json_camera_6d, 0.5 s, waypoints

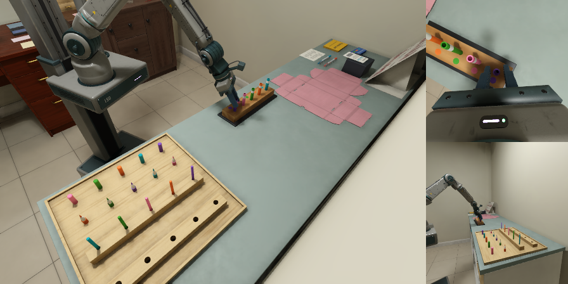R 97 -170 933, 45 68 57, -23 71 -66, 28. Camera 657, 2 -68 -73
{"arm": {"position": [0.097, -0.170, 0.933], "rotation": [0.859, -0.167, -0.483, -0.235, 0.710, -0.664], "gripper": 0.028}}

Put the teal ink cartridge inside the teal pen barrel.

{"arm": {"position": [0.093, -0.187, 0.905], "rotation": [0.860, -0.167, -0.483, -0.234, 0.710, -0.664], "gripper": 0.028}}
